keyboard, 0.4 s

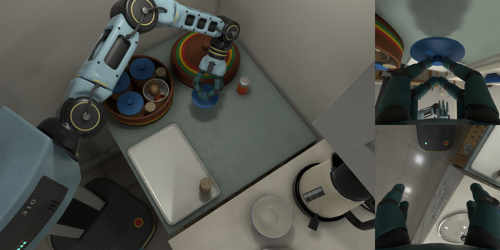R -131 800 -61, 0 100 0, 56 0 83, 112, tips 19 -66 131, 19 66 131, -19 66 131, -19 -66 131. L 56 923 488, -26 75 -61, 91 -1 -41, 14, tips 18 15 131, 19 -15 131, -19 -6 128, -19 6 128. Base. Camera 1898, 0 93 38, 100 0 0

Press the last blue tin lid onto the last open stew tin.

L> a113 w28 e31 x14
